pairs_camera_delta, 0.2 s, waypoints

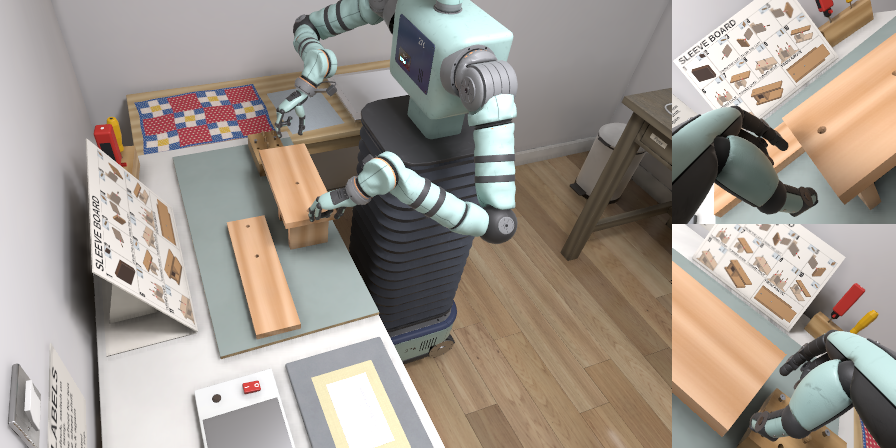R -127 -252 1452, -2 87 49, -90 19 -38, 30, tips 14 10 105, 13 69 105, 5 36 61. L -25 -16 1241, -18 53 83, 96 -10 28, 30, tips 14 -11 105, 13 -71 105, 5 -36 61. Base. Camera 1867, 5 -71 -70

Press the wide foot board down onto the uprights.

R: position x=+4 y=+2 z=-19 rotation rx=+0.0 ry=-5.3 rz=-1.8 grip=-1 thumb thumb_x=-1 thumb_y=+1 thumb_z=+0 index index_x=+0 index_y=-1 index_z=+0 middle middle_x=+0 middle_y=+0 middle_z=+1 | L: position x=+2 y=-9 z=-10 rotation rx=-0.9 ry=+0.6 rz=+2.9 grip=+1 thumb thumb_x=-1 thumb_y=+0 thumb_z=+0 index index_x=-1 index_y=+1 index_z=+0 middle middle_x=+0 middle_y=+0 middle_z=+1 | base forward=+0 left=+0 turn_left=+0.0
